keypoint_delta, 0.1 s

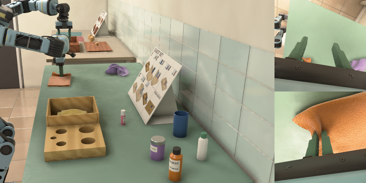R -476 573 1963, 0 100 0, 13 0 -99, 9. L -503 387 2222, 0 100 0, 93 0 35, 59. Base. Camera 1391, 1 33 95, 100 -2 0

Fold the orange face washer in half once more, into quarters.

R501496497501500496499500505 L500500500 B500500500
